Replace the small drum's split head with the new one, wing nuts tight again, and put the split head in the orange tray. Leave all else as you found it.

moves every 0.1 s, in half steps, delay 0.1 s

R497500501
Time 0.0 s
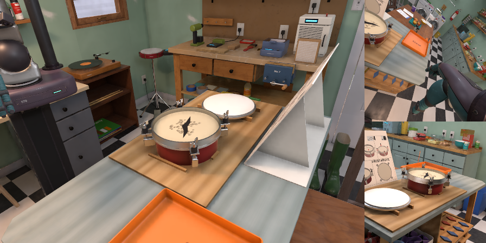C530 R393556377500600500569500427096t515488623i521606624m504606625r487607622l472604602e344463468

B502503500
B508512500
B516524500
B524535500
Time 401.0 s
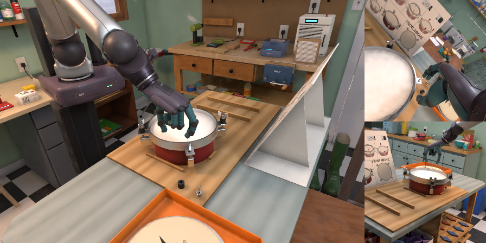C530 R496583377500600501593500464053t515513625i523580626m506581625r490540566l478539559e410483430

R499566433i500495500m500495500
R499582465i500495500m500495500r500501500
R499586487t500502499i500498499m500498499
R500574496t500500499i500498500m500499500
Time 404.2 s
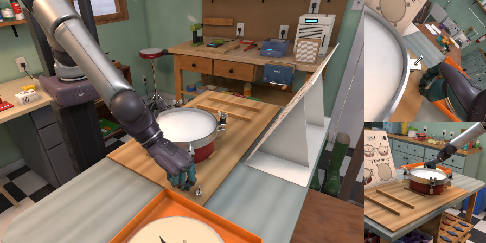C530 R497612363501600500590499456010t515535624i524561625m506559624r490540561l479540555e418502413

Rt501508498m500497499l500501498
Rr500501497l500501498
R498482499
R499460497l500501498
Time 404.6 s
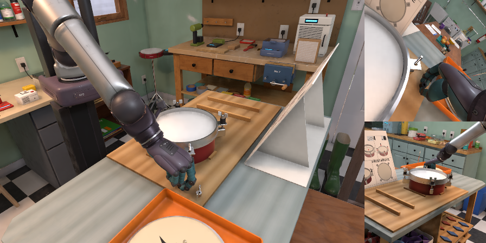C530 R497612363501600500590499456010t515535624i524560625m506558625r490541558l478541553e418502413

R499428497
R500404500r500501499
R499390504
R498386506
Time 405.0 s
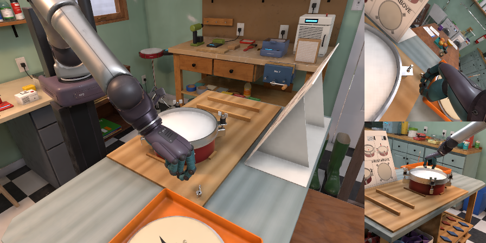C530 R497600362501600500590499456010t515535624i524560625m506558625r490542556l478541551e417497417

R501402509499496502500r499501499
R507422516499490502500
R510450523502478501500
R511466526500466500500
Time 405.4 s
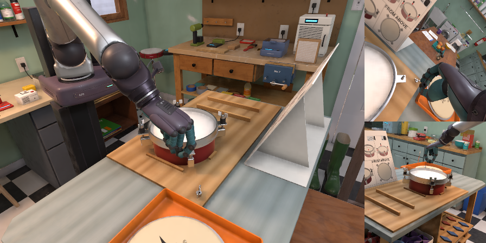C530 R497585364500600499591500459010t515535624i524560625m506558625r490542556l478542551e415489424

R510480528500458500500
R511488530500456500500
R514494536500454500500
R515498538500454500500
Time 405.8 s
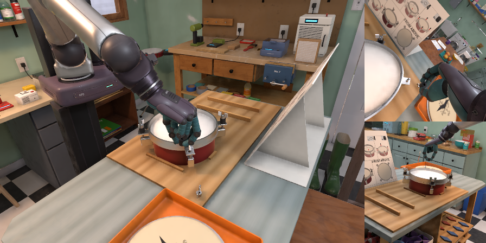C530 R499582368500600499598500480010t515535624i524560625m506558625r490543556l478542551e411490422

R513500538500454500500
R514502536502454501500
R510512528502464501500
R508522518
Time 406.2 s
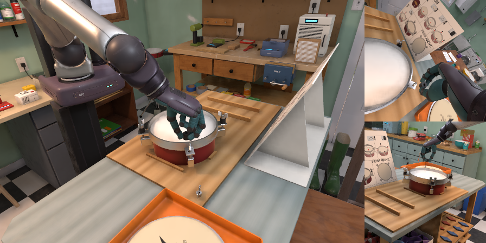C530 R502582374500600499600500507010t515535624i524560625m506558625r490543556l478542551e409494417

R502522512
R500512506501498498500
R499504504
hold
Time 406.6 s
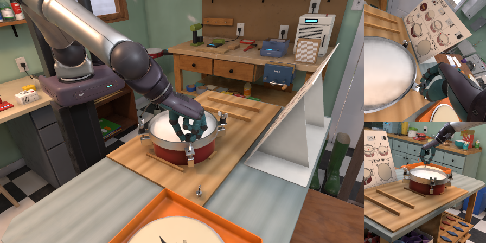C530 R503585376500600500599500513010t515535624i524560625m506558625r490543556l478542551e410496415

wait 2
R499500502
R499504502
R499508502
R498512499
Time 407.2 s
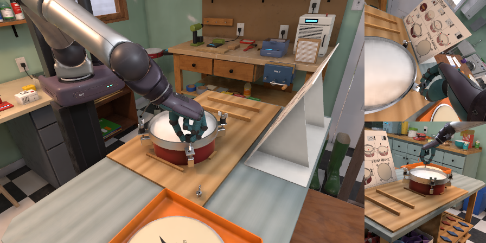C530 R503586376500600500599500513010t515535624i524560625m506558625r490543556l478542551e410497415

R498514499
R498514499
R499514502
R497498501t501509497m500496498r500501500
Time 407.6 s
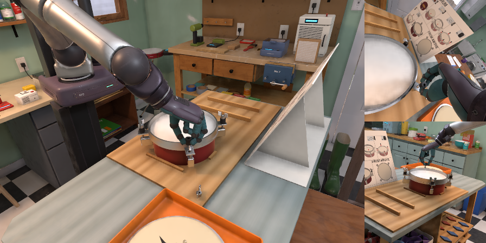C530 R503588376500600500599500513010t515535624i524560625m506558624r490543556l478542551e410498414

Rt502510497
hold
Rt501510497
hold
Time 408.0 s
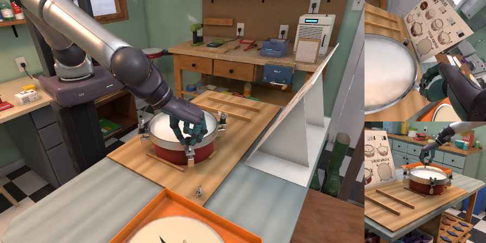C530 R503588376500600500599500513009t516535624i524560625m506558624r490543556l478542551e410498414

hold
R499498502
R501500503
R500500504
R499500504
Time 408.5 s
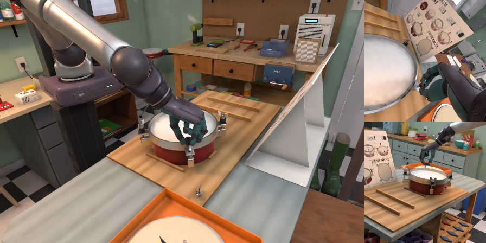C530 R503588376500600500599500513009t515535624i524560625m506558624r490543556l478542551e410498414

R496500505t501511496i499494498
R495500502
Rm499495498
R496500499
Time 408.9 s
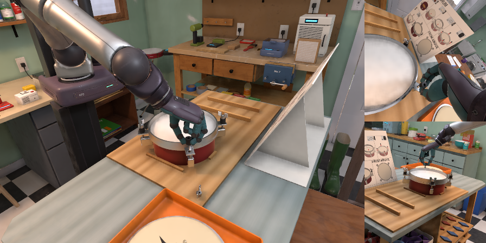C530 R503588376500600500599500513009t516535624i524560625m507558624r490543556l478542551e410498414

hold
R500500496t501511497i498493498
R501502498t501512497
R503502499
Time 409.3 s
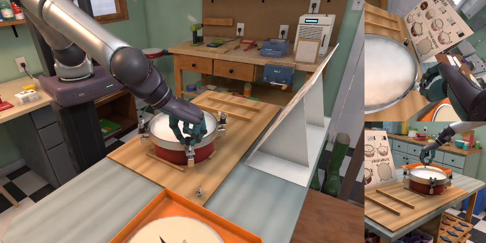C530 R503588376500600500599500513009t516535624i524560625m506557624r490543556l478542551e410498414

R503502503i499493498
R502502505
R500502506
R497502507
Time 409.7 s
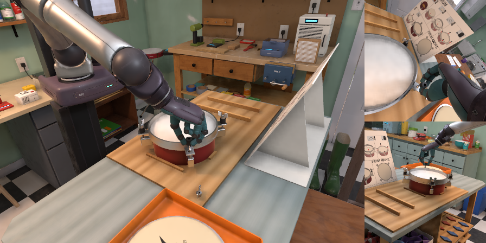C530 R503588376500600500599500513009t515535624i523560625m506557624r490543556l478542551e410498414

hold
R495502502
hold
R496500499
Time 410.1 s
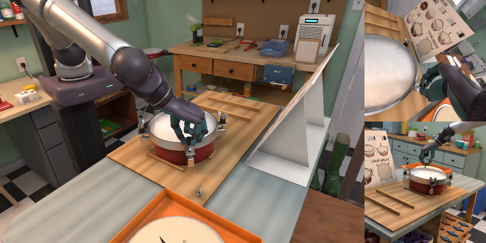C530 R503588376500600500599500513009t515535624i524560625m505557624r490543556l478542551e410498414

Rt500511496
hold
hold
R497504501
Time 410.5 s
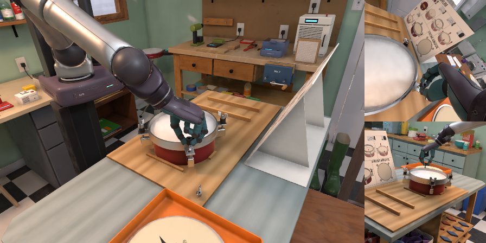C530 R503588376500600500599500513008t515536624i524560625m506558624r490543556l478542551e410498414

R497508501
R497512501
R496516499
R496516499
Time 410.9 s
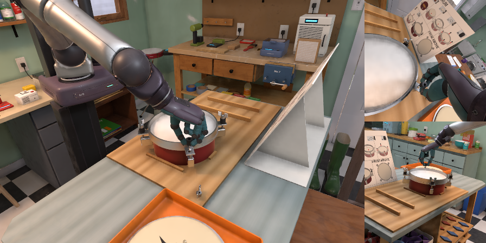C530 R503589376500600500599500513008t515536624i524560625m506558624r490543556l478542551e410498414

R496514499
R496514499
R496514499
R496514499
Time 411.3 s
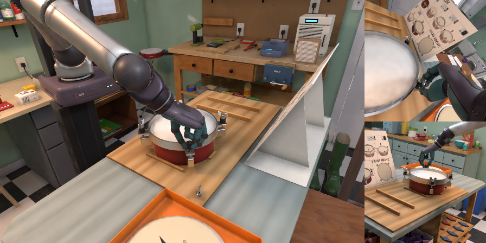C530 R503592376500600500599500513008t515536624i524561625m506558624r490543556l478542551e411500413

R496514500
hold
hold
hold
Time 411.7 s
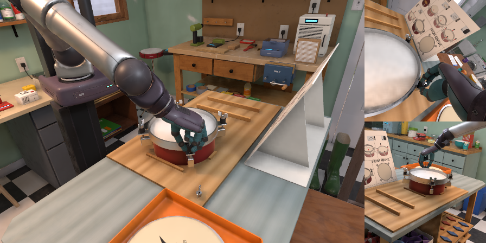C530 R503594376500600500599500513008t515536624i524561625m506558624r490543556l478542551e411501412

R497498501t499510497i498491497
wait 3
R497498501
hold
hold
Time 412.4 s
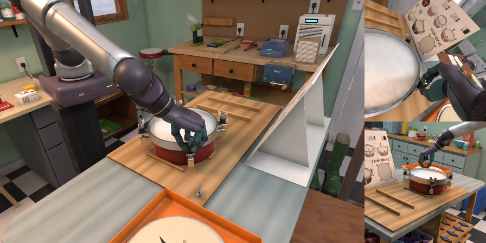C530 R503593376500600500599500513009t515536624i523561625m506558624r490543556l478542551e411500412

hold
hold
R496500500t500505499i499496499m500497499
R496502500t501500500i500500501m500499500
R494504500t500498500i500502500m500502500
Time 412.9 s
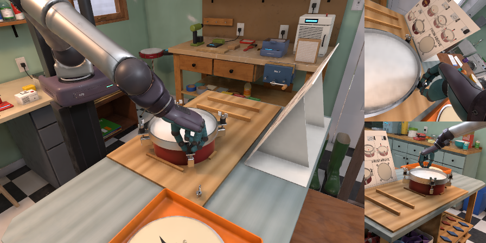C530 R503593377500600500599500513009t515535624i523561626m505558625r490543556l478542551e411500412

Rt500496500i500504500m500504500
Rt499490500i500509499m500510500r500499502l500499501
Rt500491500i500509499m500512500r500500504l501497503
Rt500493500i500505499m501508500r500499504l501498505
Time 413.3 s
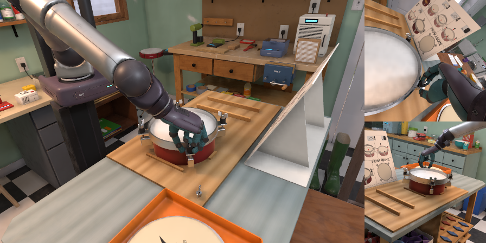C530 R503594376500600500599500513023t514529624i524568626m505565625r490543557l478541552e410501412

Ri500501500m501502500r500497504l501499503
Ri500498500r500498504l500500502
Rr500499504l500501503
R499488502i500499500r500500504
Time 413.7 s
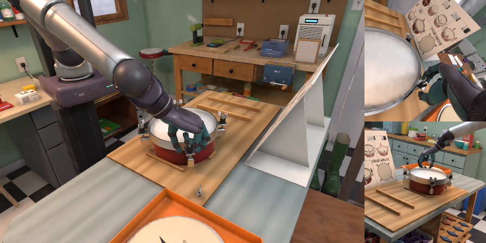C530 R503594376500600500599500513031t514524624i524571625m506570625r490540562l478539556e410501412

R500472500r500500502l500500503
R501452496r500500502
R503436488r500500501
R504440478500508500500l501500501
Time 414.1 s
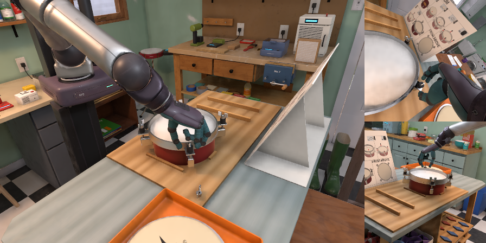C530 R503589376500600500599500513031t514524624i524570625m506570625r490540566l478539559e410499413

R506458470500524500500
R507478462500538500500t501502500i500499500l501500500
R511486457500546500500t501507499i500497500m500498500r500500498l500500498
R511494451500548500500t501502500i500499500m500500501r500500499l500500499
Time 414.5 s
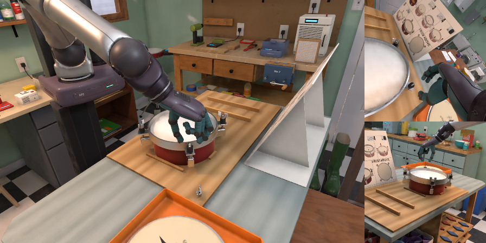C530 R504583371500600500600500499030t515525624i524569625m506570625r490540566l479539560e412496416

R511498446498548499500t500506499i500497500m500497500r500500499l500500499
R509504445498548499500t500497501i500501500m500499500r500500501l500500501
R509510452498550499500
R508526458498544499500i500501500m500501500
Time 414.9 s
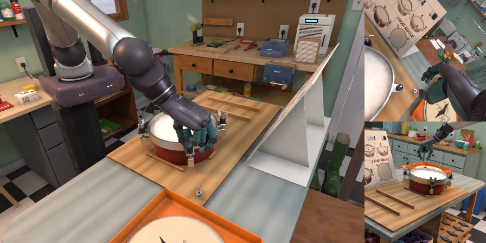C530 R507583362500600500596500472025t515528624i524568625m506568625r490540565l478539559e417495419

R507548462498532499500
R505568467
R500582478500508500500
R499580491
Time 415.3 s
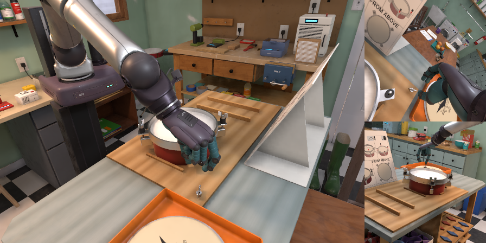C530 R508591355500600500589500455028t515525625i524568625m506569625r490540566l478539559e424498419

R498564499
R497542501
R497522501
hold
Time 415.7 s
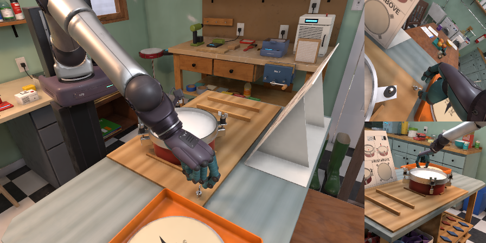C530 R508602354500600500589500455028t515525625i524568625m506569625r490540566l478539559e426504415

hold
hold
R500514500500496500500t500501500
R503528499500494500500t500502500
R503538499500494500500t500501500i500499500m500499500
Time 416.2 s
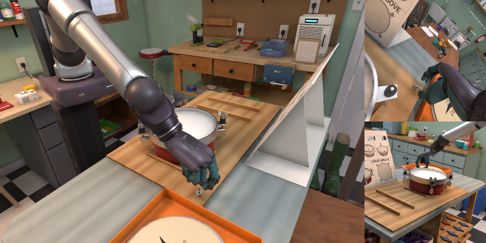C530 R508603354500600500589500455028t515526625i524568625m506569625r490540566l478539559e426505415

R500536500500494500500
R499530502
R499524504
hold
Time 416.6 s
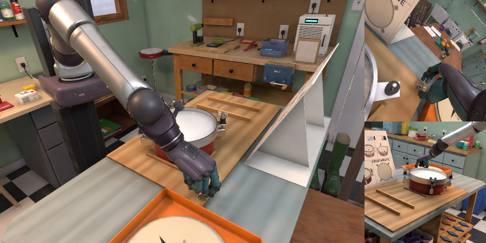C530 R509609354500600500591500458026t515527625i524567625m506568625r490540566l478539559e426510412

hold
hold
Rt500505500i500496500m500496500
hold
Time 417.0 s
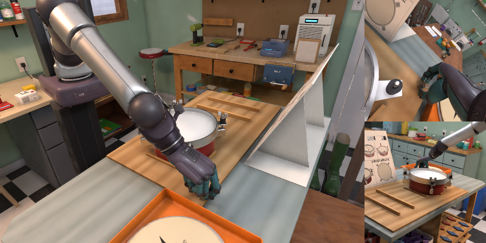C530 R509611354500600500591500458026t515527625i524567625m506568625r490540566l478539559e426511411

Rt500505500i500496500m500496500
Rt500505500i500496500m500496500
Rt499505500i500496500m500496500
Rt499505500i500495500m500495500
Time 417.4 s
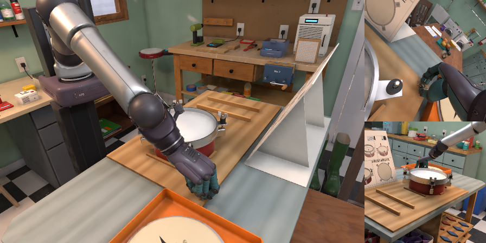C530 R509611354500600500591500458015t516532625i524563625m506563625r490540566l478539559e426511411

Rt500505500i500495500m500495500
Rt500505500i500495500m500495500
Rt500501500i500495500m499500500
Rt500503499i500499500m500499500
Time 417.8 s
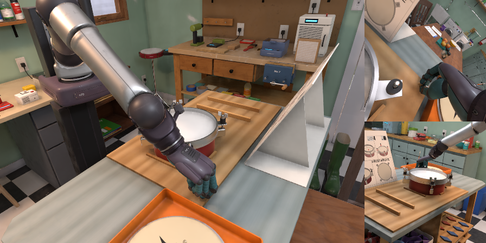C530 R509611354500600500591500458005t515537625i524557626m507558626r490540566l478539559e426511411

Rt501508497i499498499m500497498r500500499l501500499
Rt501509497m500495498r500500497l501500498
Ri499496498l501500497
Rt501507498r500500497
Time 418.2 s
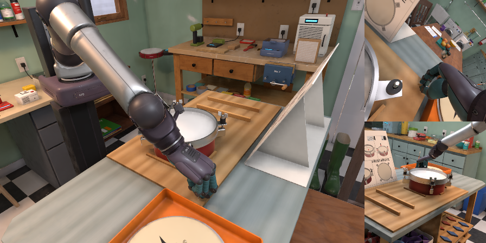C530 R509611354500600500591500458001t515541624i523556625m506557625r490540565l479539558e426511411

Rt501508497i499496498m500495498r500500497l500500498
R497488501t501509497i499496499r500500497l500500498
R497466501t501510497i499495499m500494498r500500497l500501498
R497436501t501507498i500496499m499495498r500500497l501501498
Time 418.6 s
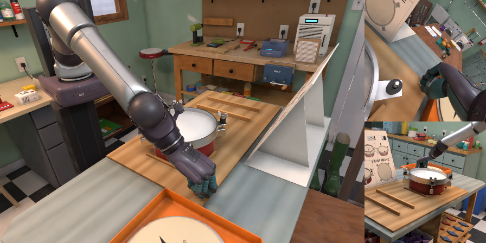C530 R509611354500600500591500458000t515542623i523555625m507556625r490540561l479539555e426510412

R496406500l501501498
R497388503i499496498r500501498l500501498
R496380509r500501498
R495390524500494500500
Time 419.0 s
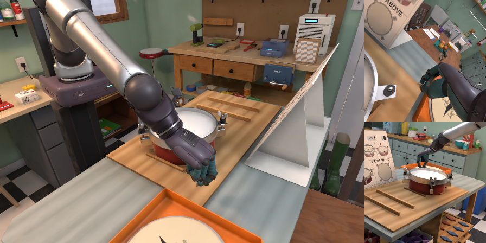C530 R508598354500600500591500458000t515542624i524555625m506556625r490540558l479541553e424503415

R492412542499486502500r500501499l500501499
R486442561500476500500
R482468581500466500500
R481486591500460500500r499501499
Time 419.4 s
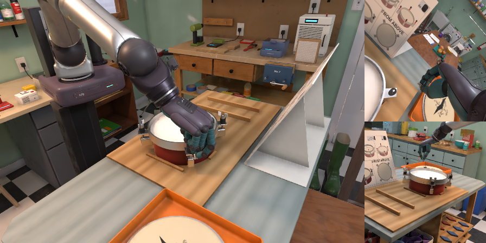C530 R507582360500600499593500464000t515542624i523555625m506556625r490541557l478542551e420494421

R481496591500460500500t500508497
R484506573500470500500t500509496i499495498m500495497r500501499
R488518545502482501500t500508497
R493522523t500507498i500496499m500496498
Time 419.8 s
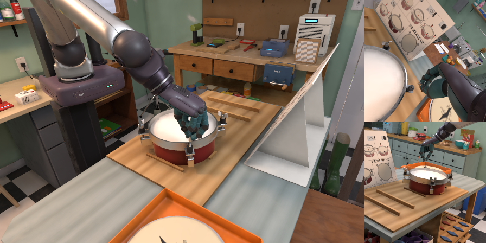C530 R504581374500600499599500485000t515542623i523555625m506556625r490542556l478542551e413490422

hold
hold
hold
hold
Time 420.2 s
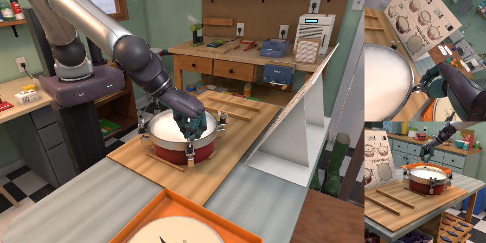C530 R504584377499600500599500488000t515542624i524555625m506556625r490543556l478542551e412490421

hold
R497502501
R497506501
R497510501
R498512499
